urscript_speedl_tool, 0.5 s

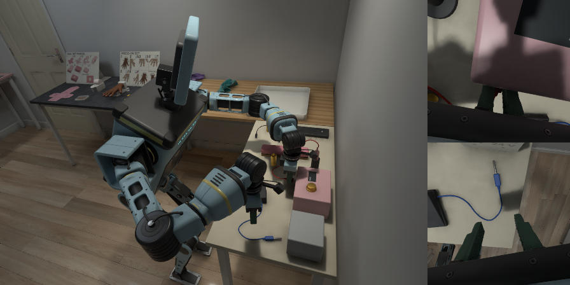R 51 706 562, 0 100 0, -2 0 -100, 50. L 240 807 813, -1 100 0, -34 0 -94, 13. Base. Camera 1649, -7 58 81, 99 11 0

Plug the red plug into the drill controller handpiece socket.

speedl(in_tool([0.000, 0.000, 0.000, 0.00, 0.00, 0.00]), a=5) # right
rq_move(139) # right
speedl(in_tool([0.010, -0.001, 0.000, 0.00, 0.01, 0.00]), a=5) # left
rq_move(255) # left
set_base([0.000, 0.000, 0.000])
